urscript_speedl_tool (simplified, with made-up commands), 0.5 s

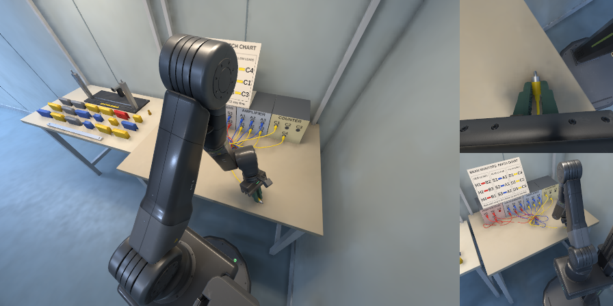R 122 662 299, 27 92 -29, -72 0 -69, 13. Base. Head -57 50. Camera 1531, 0 77 64, 100 0 0

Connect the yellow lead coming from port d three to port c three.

speedl(in_tool([0.033, -0.047, -0.165, 0.17, 0.01, -0.38]), a=5)
rq_move(254)
set_base([0.000, 0.000, 0.000])
set_head([0.00, 0.00])
